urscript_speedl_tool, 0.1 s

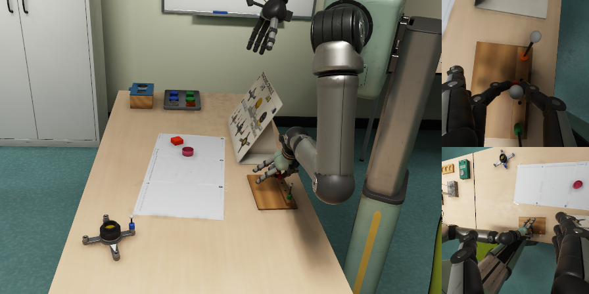R 153 347 1360, -26 90 -35, -18 31 93, 126, tips 0 -75 145, 23 74 147, 0 74 147, -23 74 147. L 265 804 1345, -5 87 48, 99 -2 14, 10, tips 0 14 144, 23 -89 140, 0 -14 146, -23 -85 142. Base. Camera 1610, 3 46 89, 100 -6 0

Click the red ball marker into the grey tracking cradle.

speedl(in_tool([0.000, 0.000, 0.000, 0.00, 0.00, 0.00]), a=5) # right
rq_move(0) # right
set_thumb([0.000, 0.000, 0.000]) # right
set_index([0.000, 0.000, 0.000]) # right
set_middle([0.000, 0.000, 0.000]) # right
set_ring([0.000, 0.000, 0.000]) # right
speedl(in_tool([-0.059, -0.190, -0.092, 0.23, -0.01, -0.43]), a=5) # left
rq_move(255) # left
set_thumb([0.000, 0.000, 0.000]) # left
set_index([0.000, 0.000, 0.000]) # left
set_middle([0.000, 0.000, 0.000]) # left
set_ring([0.000, 0.000, 0.000]) # left
set_base([0.000, 0.000, 0.00])
